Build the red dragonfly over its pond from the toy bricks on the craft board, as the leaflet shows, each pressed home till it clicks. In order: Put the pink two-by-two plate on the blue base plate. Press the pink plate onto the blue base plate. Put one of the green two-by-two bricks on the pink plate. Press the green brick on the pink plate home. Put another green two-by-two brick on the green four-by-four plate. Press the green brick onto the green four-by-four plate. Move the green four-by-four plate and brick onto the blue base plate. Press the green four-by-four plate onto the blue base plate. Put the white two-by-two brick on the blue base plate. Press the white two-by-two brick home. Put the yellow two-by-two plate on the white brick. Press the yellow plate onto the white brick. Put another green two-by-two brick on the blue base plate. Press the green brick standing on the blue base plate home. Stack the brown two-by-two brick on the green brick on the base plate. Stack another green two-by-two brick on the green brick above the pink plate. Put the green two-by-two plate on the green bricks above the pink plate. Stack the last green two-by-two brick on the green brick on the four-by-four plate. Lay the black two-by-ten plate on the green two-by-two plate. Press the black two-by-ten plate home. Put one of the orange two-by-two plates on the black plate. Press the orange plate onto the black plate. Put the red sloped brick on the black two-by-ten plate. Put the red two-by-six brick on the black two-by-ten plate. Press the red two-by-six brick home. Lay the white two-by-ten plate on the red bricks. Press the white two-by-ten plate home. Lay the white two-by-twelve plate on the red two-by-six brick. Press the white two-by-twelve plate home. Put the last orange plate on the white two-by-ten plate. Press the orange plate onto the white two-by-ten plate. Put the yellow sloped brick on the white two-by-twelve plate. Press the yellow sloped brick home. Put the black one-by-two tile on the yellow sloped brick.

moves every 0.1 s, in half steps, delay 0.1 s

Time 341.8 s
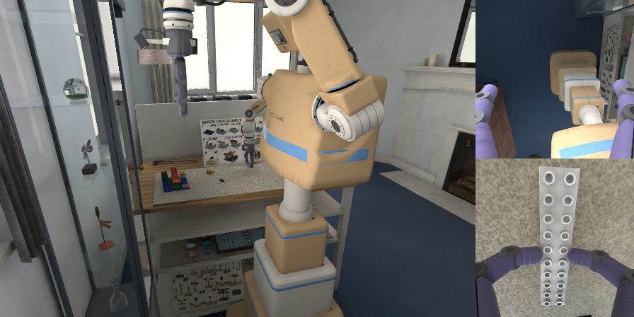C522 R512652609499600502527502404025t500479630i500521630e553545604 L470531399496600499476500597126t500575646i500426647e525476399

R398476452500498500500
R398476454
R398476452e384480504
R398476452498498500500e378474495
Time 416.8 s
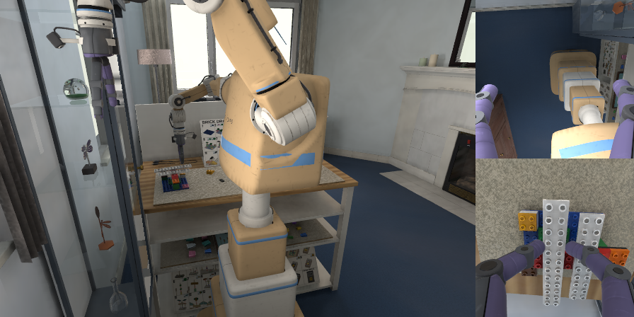C522 R425631582499600501530501405021t500482646i500519646e470540596 L432530392496600499477500597126t500575646i500426647e488475392

Rt500504500i500496500
Rt500504500i500496500
Rt500504500i500496500
Rt500504500i500496500
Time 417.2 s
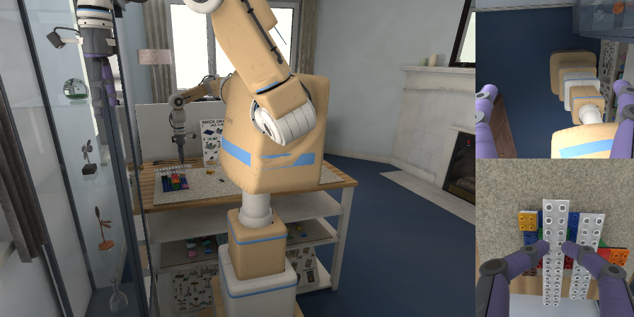C522 R425631582499600501530501405011t500486646i500515646e470540596 L432530392496600499477501597126t500575646i500426647e488475392

Rt500501500i500498500
Rt500504498i500492497
Rt500501500i500498500
Rt500504499i500493498
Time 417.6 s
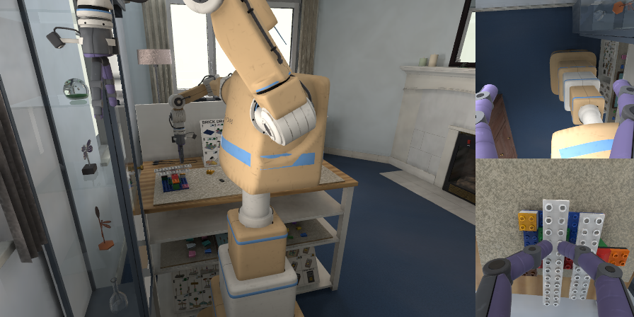C522 R425632582499600501530501405002t500490645i500509645e470540596 L432530392496600499477501597126t500575646i500426647e488475392

Rt500508497i500488495
Rt500498501i500502501
Rt500497502i500504502
hold
